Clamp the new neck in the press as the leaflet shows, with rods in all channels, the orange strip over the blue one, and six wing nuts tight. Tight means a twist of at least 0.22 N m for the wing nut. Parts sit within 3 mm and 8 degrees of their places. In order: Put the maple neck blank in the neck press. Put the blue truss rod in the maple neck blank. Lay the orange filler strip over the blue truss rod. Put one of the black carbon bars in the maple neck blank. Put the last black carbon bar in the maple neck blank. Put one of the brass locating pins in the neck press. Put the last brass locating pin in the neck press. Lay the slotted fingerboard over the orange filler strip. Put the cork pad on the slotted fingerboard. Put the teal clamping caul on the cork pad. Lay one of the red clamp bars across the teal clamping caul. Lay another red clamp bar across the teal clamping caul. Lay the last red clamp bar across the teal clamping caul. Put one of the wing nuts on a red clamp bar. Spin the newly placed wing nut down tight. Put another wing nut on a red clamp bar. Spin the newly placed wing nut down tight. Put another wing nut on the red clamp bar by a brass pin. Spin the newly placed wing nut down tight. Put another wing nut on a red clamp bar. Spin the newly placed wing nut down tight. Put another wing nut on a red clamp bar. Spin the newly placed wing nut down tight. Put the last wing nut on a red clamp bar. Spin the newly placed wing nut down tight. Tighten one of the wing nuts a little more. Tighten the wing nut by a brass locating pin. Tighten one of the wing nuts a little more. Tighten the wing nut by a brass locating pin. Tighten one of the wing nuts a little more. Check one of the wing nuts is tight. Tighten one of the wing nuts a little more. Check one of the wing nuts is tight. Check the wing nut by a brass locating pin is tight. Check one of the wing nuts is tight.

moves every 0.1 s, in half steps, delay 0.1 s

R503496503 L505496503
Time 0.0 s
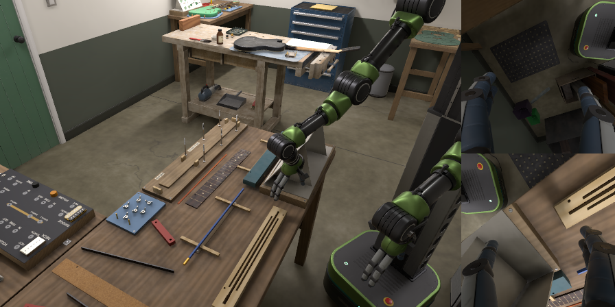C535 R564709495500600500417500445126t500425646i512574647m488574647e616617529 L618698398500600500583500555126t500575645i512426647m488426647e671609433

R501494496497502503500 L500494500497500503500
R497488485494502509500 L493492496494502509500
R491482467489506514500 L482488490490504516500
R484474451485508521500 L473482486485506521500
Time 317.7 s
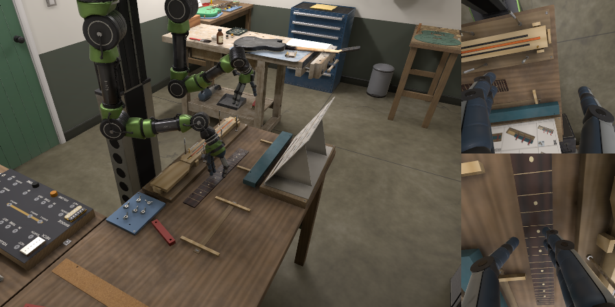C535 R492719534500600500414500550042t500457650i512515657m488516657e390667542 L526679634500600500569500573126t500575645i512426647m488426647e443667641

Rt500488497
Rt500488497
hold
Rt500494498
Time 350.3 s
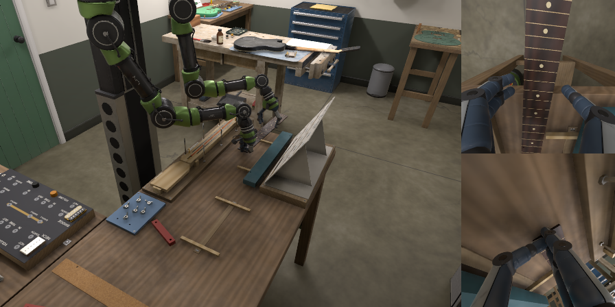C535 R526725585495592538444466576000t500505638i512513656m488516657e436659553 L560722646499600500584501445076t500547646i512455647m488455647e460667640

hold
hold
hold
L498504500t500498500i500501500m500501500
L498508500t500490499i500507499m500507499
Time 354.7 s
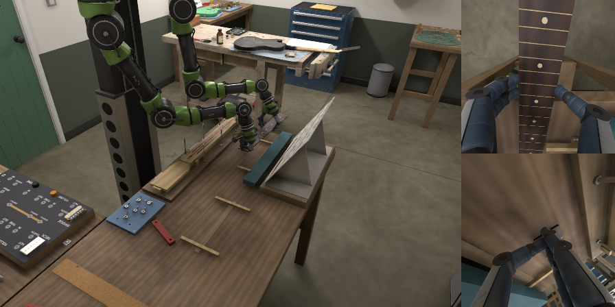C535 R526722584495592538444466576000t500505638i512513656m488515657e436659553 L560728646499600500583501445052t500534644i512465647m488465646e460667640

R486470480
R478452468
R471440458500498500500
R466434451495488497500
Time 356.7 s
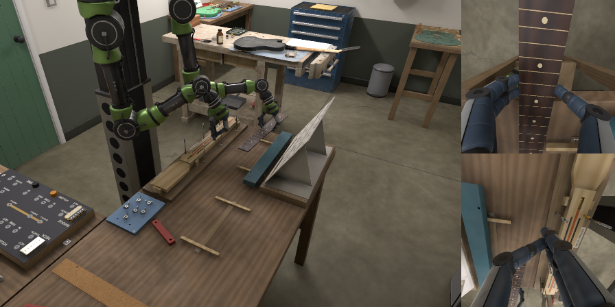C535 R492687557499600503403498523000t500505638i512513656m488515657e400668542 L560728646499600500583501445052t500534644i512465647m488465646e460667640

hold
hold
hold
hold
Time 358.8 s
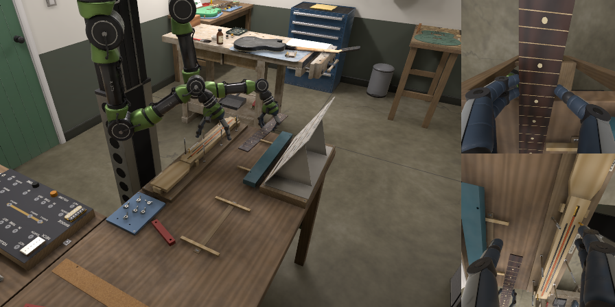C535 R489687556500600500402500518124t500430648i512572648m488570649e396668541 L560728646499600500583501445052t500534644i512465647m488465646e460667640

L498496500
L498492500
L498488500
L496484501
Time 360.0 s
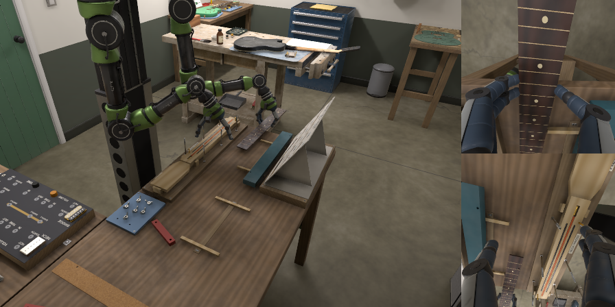C535 R489687556500600500402500518126t500425646i512574647m488574647e396668541 L556720643500600500585501447052t500534644i512465646m488465647e457667640

L484486488500494500500t500469490m500528492
hold
L495496497
hold
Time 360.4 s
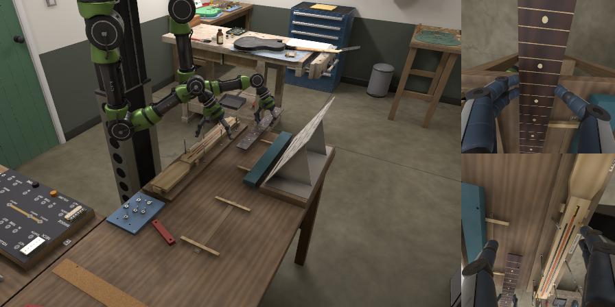C535 R489687556500600500402500518126t500425646i512574647m488574647e396668541 L554718642500600500586501450052t500534644i512465646m488465647e453668639

hold
L496484499
L494468499
L491448496
L485434494
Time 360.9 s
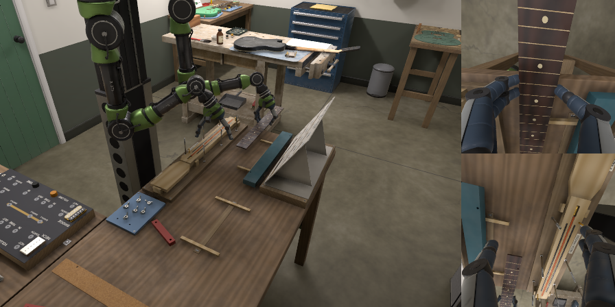C535 R489687556500600500402500518126t500425646i512574647m488574647e396668541 L554715641500600500586501450052t500534644i512465646m488465647e453668639

L481424494498500502500
L477418493497498503500
L474420490495496503500
L472424489495496503500
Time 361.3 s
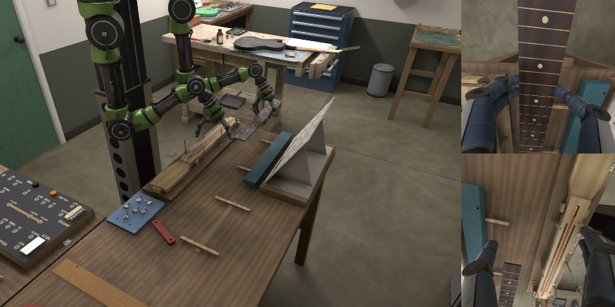C535 R489687556500600500402500518126t500425646i512574647m488574647e396668541 L551703640499600500587501450052t500534644i512465646m488465647e453668639

L472438489495496503500
L477454493
L485472494497498503500
hold
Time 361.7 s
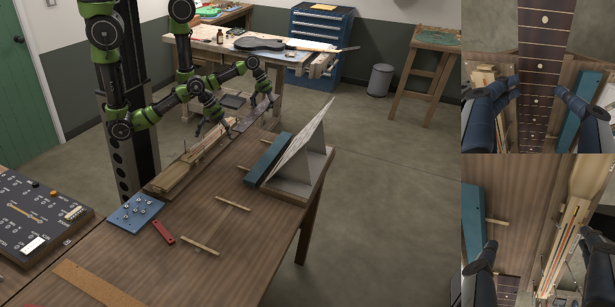C535 R489687556500600500402500518126t500425646i512574647m488574647e396668541 L547694639498600497588501452052t500534644i512465646m488465647e452668639

hold
hold
hold
B498496500
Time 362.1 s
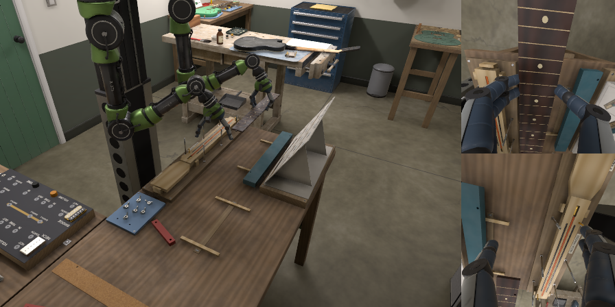C535 R489687556500600500402500518126t500425646i512574647m488574647e396668541 L547693638497600497588501452052t500534644i512465646m488465647e453668639

B493485500
L494496499 B486471500
B481461500
B480459500
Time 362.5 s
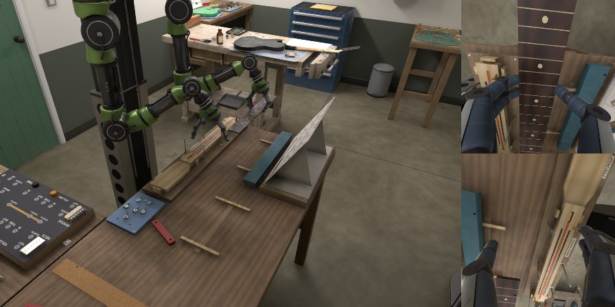C535 R483687552499600500402499518126t500425646i512574647m488574647e390668537 L540694634496600496588502452052t500534644i512465646m488465647e447668635

B483465500
B489478500
hold
hold
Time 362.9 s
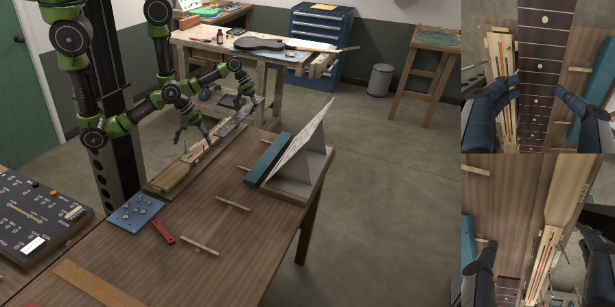C535 R467686541501600501402501518126t500425646i512574647m488574647e377668528 L525691623498600497588501452052t500534644i512465646m488465647e434668625

hold
hold
hold
hold
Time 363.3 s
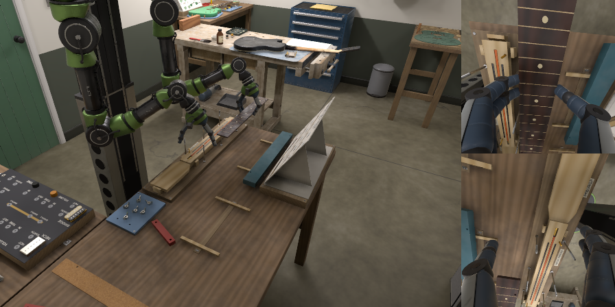C535 R472687544500600500402500518126t500425646i512574647m488574647e377668528 L529693626496600496588501452052t500534644i512465646m488465647e434668626

hold
hold
hold
hold
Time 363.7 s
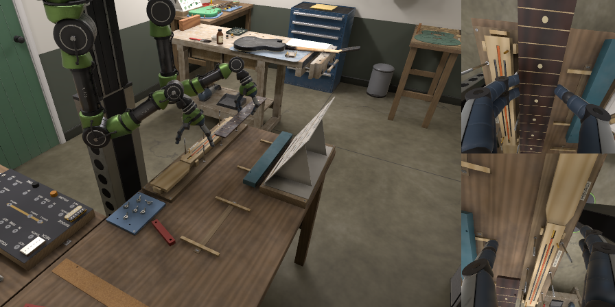C535 R470687542500600500402500518126t500425646i512574647m488574647e377668528 L527692625497600497588501452052t500534644i512465646m488465647e434668626

hold
hold
hold
R493500513
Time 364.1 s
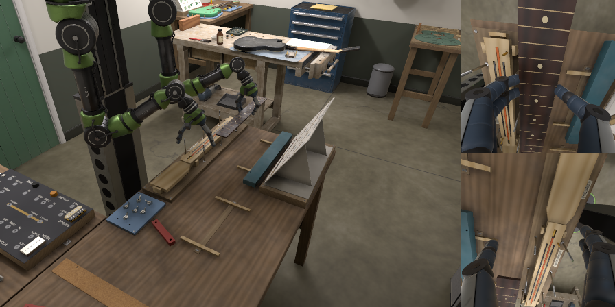C535 R470687543500600500402500518126t500425646i512574647m488574647e377668528 L528693625497600497588501452052t500534644i512465646m488465647e434668626

R493500529500498500500
R490500553
R484500570500496500500
R481498584500496500500
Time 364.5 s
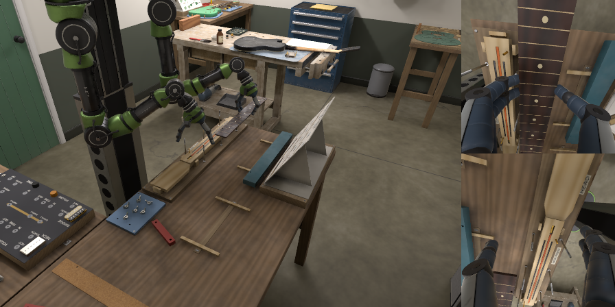C535 R469687548500600500401500517126t500425646i512574647m488574647e377668528 L528693625497600497588501452052t500534644i512465646m488465647e434668626

R477498593500494500500
R476498597
R476498597500494500500
R479496594
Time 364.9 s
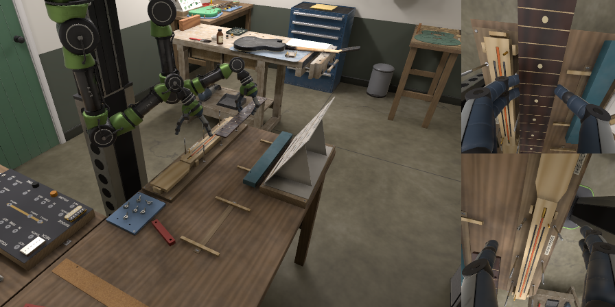C535 R466687564500600500401500515126t500425646i512574647m488574647e380668529 L528693625497600497588501452052t500534644i512465646m488465647e434668626

R482496586502494500500
R483494574
R485498558
R490496537
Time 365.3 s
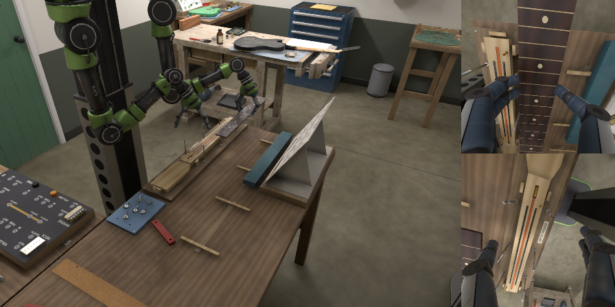C535 R463686578500600500401500512126t500425646i512574647m488574647e384667532 L528693625497600497588501452052t500534644i512465646m488465647e434668626

hold
hold
hold
hold
R496500499
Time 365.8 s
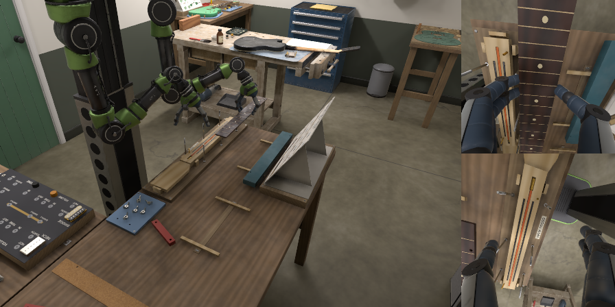C535 R463686581500600500401500512126t500425646i512574647m488574647e385667533 L528693625497600497588501452052t500534644i512465646m488465647e434668626

hold
L486498497
L475496492
L460496487
L449496482
L438496476
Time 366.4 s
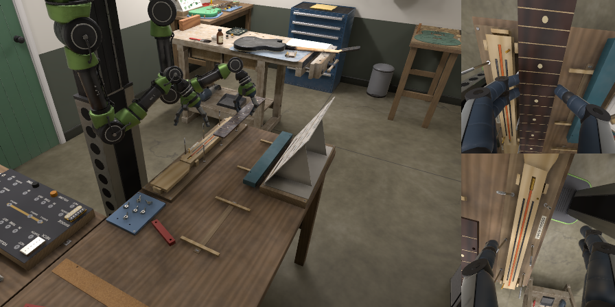C535 R463686581500600500401500512126t500425646i512574647m488574647e385667533 L525693624497600497588501452052t500534644i512465646m488465647e431668625

L431496472
L427498471
L424498472
L426500473
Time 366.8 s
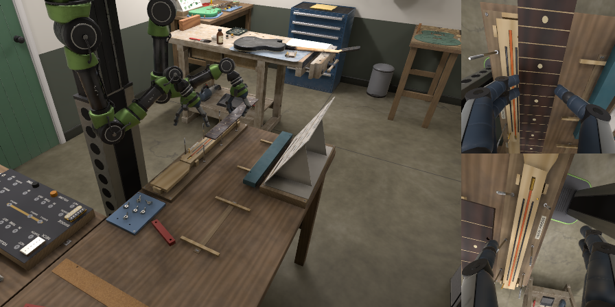C535 R462686581500600500401500512126t500425646i512574647m488574647e385667533 L514692620497600497588501452052t500534644i512465646m488465647e420667625

L428500473
L434502473
L452500479
L472500487
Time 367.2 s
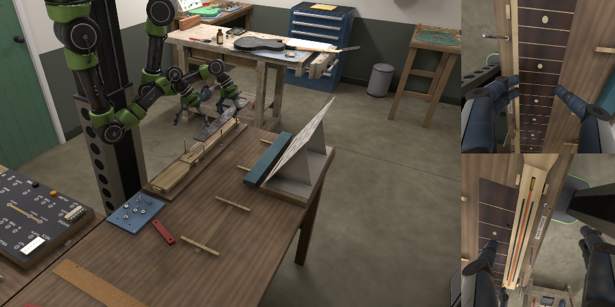C535 R462686581500600500401500512126t500425646i512574647m488574647e385667533 L503693616497600497588501452052t500534644i512465646m488465647e407664625

hold
hold
hold
Lt500470491
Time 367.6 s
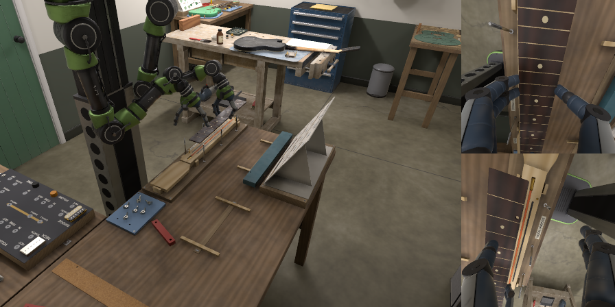C535 R462686581500600500401500512126t500425646i512574647m488574647e385667533 L499693614497600497588501452052t500534644i512465646m488465647e403663626

R502498498 L502498498 B499500500
R507498497 L507498497 B496499500
R513498497 L513498497 B493498500
R517498498 L517496496 B491497500
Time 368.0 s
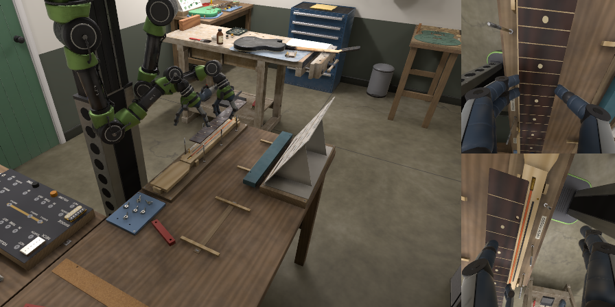C535 R463686581500600500401500512126t500425646i512574647m488574647e385667534 L500693614497600497588501452052t500534645i512466646m488465647e403663626

R522498495 L522496495 B490496500
R526500494 L528496492 B488496500
R531500491 L531498491 B486496500
R535498492 L535498492 B486496500
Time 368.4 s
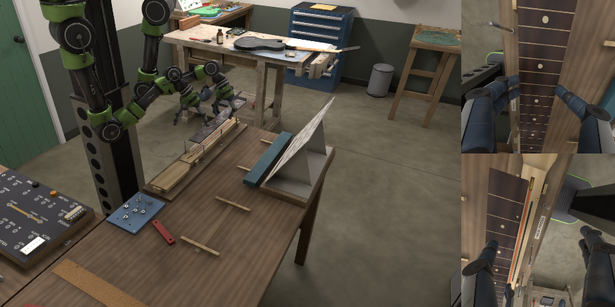C535 R462686581500600500401500512126t500425646i512574647m488574647e382667536 L499693614497600497588501452052t500534645i512466646m488465647e403665627

R535498492 L534498493 B486495500
R534500493 L534498493 B486495500
R532500493 L533498491 B487496501
R528498492 L528498492 B489497501
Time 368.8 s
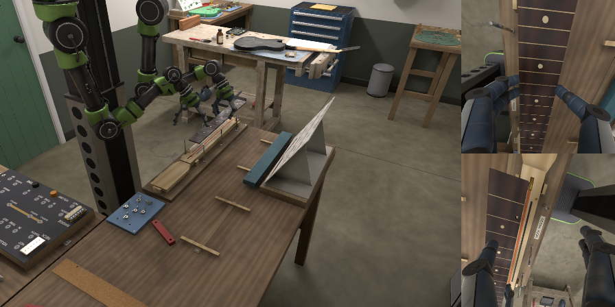C535 R462686581500600500401499512126t500425646i512574647m488574647e380666539 L499693614497600497588501452052t500534645i512466646m488465647e404666628

R524498493 L526498494 B491497500
R520498494 L519498496 B492498500
R513500495 L513496497 B495499500
R507500497 L507496497
